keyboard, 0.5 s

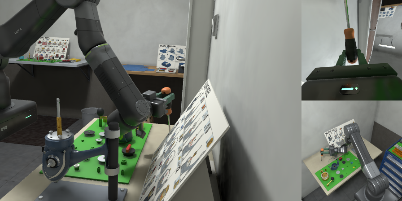R 65 204 874, 60 -17 78, -79 0 61, 33. Base. Camera 373, 1 25 97, 100 -5 0

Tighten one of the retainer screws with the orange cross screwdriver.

> a24 f22 s32 k11 j9 x32
